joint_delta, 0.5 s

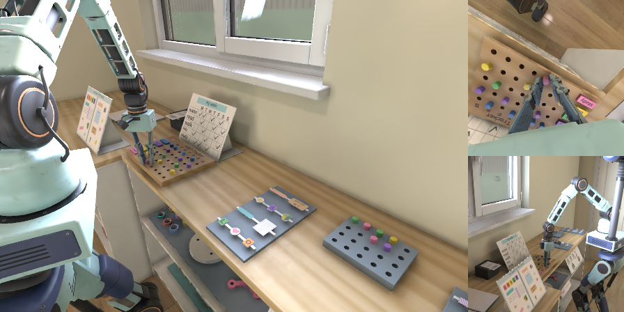R joints -67 48 -2 102 3 30 1, 229 454 804, 0 1 -100, -89 46 0, 23. Torso joints 380. Base. Camera 204 -481 1281, 33 82 -48, 92 -38 -2

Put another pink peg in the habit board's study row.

R542418490560507520497501 B500500500
